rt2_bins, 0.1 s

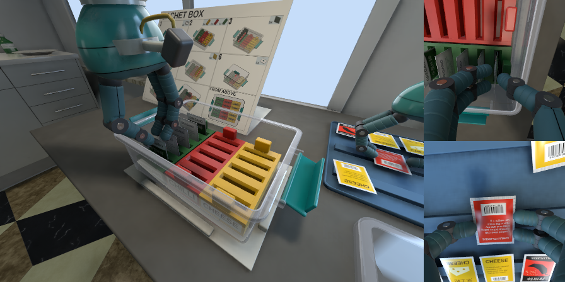R 493 -247 8, 0 0 -100, 36 93 0, 40, tips 0 -29 129, 12 29 130, -12 29 130. L 361 161 83, 5 0 -100, -94 34 -5, 6, tips 0 12 145, 12 -11 147, -12 -11 146. Base. Head 15 35. Camera 193 23 209, 79 21 -58, 26 -97 0

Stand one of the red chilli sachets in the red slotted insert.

0 128 128 134 128 128 129 206 128 128 128 128 128 128 128 128 128 128 128 135 128 128 129 231 128 128 128 128 128 128 128 128 128 128 128 128 128 128
